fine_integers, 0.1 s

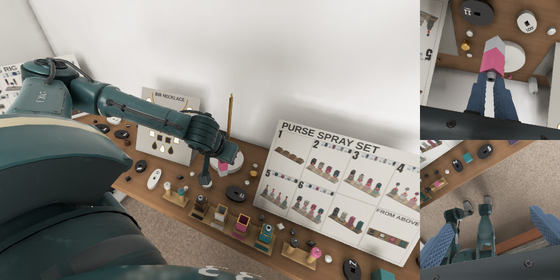R 373 -242 413, 0 0 -100, 0 -100 0, 110. L 426 302 188, 54 12 -83, -22 98 0, 12. Base. Head 42 42. Camera 91 56 625, 55 50 -67, 67 -74 0
37304,-24191,41296,-31406,-3,6,11000,42555,30247,18829,-2782,25414,788,1215,0,0,0,7332,7326

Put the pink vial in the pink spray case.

37309,-24202,41286,-31413,-3,3,11000,42131,30516,18396,-2684,25453,732,11,17,-21,-1,7318,7326
